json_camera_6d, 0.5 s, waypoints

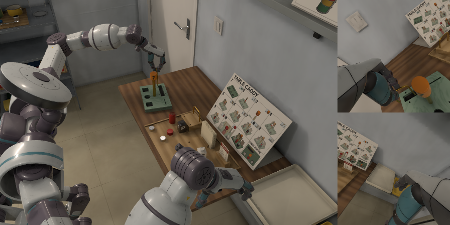R 162 264 879, 0 74 67, 96 -19 21, 119, tips 21 -13 152, 30 130 154, 6 130 155. L -72 -267 1713, 0 74 67, -97 15 -17, 1, tips 21 -45 153, 34 -66 155, 9 -68 154. Camera 1122, 0 -74 -67
{"right": {"position": [0.162, 0.264, 0.879], "rotation": [-0.280, -0.643, 0.713, 0.960, -0.188, 0.207], "gripper": 0.119, "thumb": [0.021, -0.013, 0.152], "index": [0.030, 0.130, 0.154], "middle": [0.006, 0.130, 0.155]}, "left": {"position": [-0.072, -0.267, 1.713], "rotation": [0.223, 0.653, -0.724, -0.975, 0.147, -0.167], "gripper": 0.001, "thumb": [0.021, -0.045, 0.153], "index": [0.034, -0.066, 0.155], "middle": [0.009, -0.068, 0.154]}}

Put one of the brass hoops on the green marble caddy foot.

{"right": {"position": [0.163, 0.264, 0.879], "rotation": [-0.280, -0.643, 0.713, 0.960, -0.187, 0.208], "gripper": 0.119, "thumb": [0.021, -0.013, 0.152], "index": [0.030, 0.130, 0.154], "middle": [0.006, 0.130, 0.155]}, "left": {"position": [-0.075, -0.244, 1.743], "rotation": [0.224, 0.654, -0.722, -0.975, 0.150, -0.167], "gripper": 0.000, "thumb": [0.023, -0.055, 0.151], "index": [0.033, -0.060, 0.153], "middle": [0.009, -0.065, 0.153]}}
